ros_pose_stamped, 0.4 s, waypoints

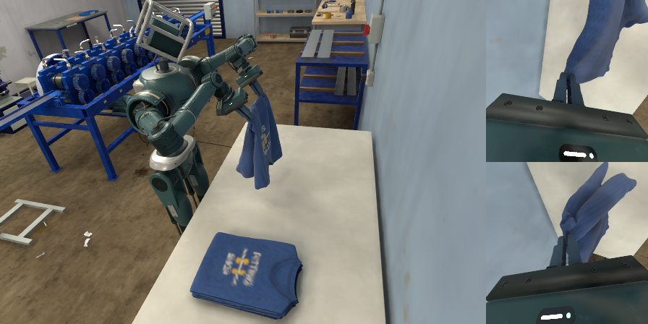R 420 -104 1242, 53 31 -79, -83 0 -56, 6. L 426 91 1246, 57 -12 -81, -82 0 -58, 5. Base. Camera 730 -1173 1817, -26 77 -58, 96 27 -7
right_pose: {position: {x: 0.4203, y: -0.1042, z: 1.2421}, orientation: {x: -0.700, y: 0.635, z: -0.099, w: 0.311}}
right_gripper: {position: 0.0061}
left_pose: {position: {x: 0.4258, y: 0.0908, z: 1.2462}, orientation: {x: -0.660, y: 0.686, z: -0.255, w: 0.172}}
left_gripper: {position: 0.0047}
base: {forward: 0.0000, left: 0.0000, turn_left: 0.000}

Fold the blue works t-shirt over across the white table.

right_pose: {position: {x: 0.4199, y: -0.1078, z: 1.2425}, orientation: {x: -0.698, y: 0.640, z: -0.112, w: 0.302}}
right_gripper: {position: 0.0067}
left_pose: {position: {x: 0.4258, y: 0.0944, z: 1.2459}, orientation: {x: -0.665, y: 0.681, z: -0.247, w: 0.184}}
left_gripper: {position: 0.0000}
base: {forward: 0.0000, left: 0.0001, turn_left: 0.000}
